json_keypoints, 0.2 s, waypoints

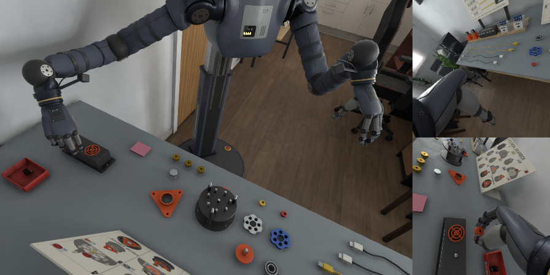R 304 -678 107, 0 0 -100, 98 21 0, 18, tips 15 31 124, 24 63 125, 6 64 125, -10 41 57, -22 42 52. L 579 116 241, 0 0 -100, -100 0 0, 96, tips 15 12 123, 21 -106 124, 4 -106 125, -13 -107 122, -28 -104 102. Base. Camera 875 -556 675, -62 35 -70, 38 92 13
{"right": {"points": [303.7, -677.9, 227.3, 285.7, -681.9, 107.3, 322.8, -674.0, 107.4], "thumb": [15.1, 30.5, 124.1], "index": [24.0, 62.8, 125.3], "middle": [6.5, 64.0, 124.7], "ring": [-10.1, 41.2, 56.7], "little": [-21.8, 41.5, 51.5]}, "left": {"points": [578.7, 115.8, 361.4, 520.7, 115.8, 241.4, 636.7, 115.8, 241.4], "thumb": [15.0, 12.0, 123.1], "index": [21.1, -105.7, 124.2], "middle": [4.0, -106.2, 125.3], "ring": [-12.6, -106.9, 121.5], "little": [-28.2, -104.4, 102.2]}, "base": [0.0, 0.0, 0.000]}

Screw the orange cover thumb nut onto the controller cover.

{"right": {"points": [252.6, -675.0, 223.5, 243.9, -682.5, 103.5, 261.7, -667.6, 103.5], "thumb": [17.0, 46.4, 119.2], "index": [22.1, 55.1, 123.4], "middle": [6.2, 58.2, 122.9], "ring": [-10.1, 43.2, 55.7], "little": [-21.8, 41.5, 50.5]}, "left": {"points": [578.8, 116.3, 361.3, 520.7, 116.3, 241.3, 636.7, 116.3, 241.2]}, "base": [0.0, 0.0, 0.001]}
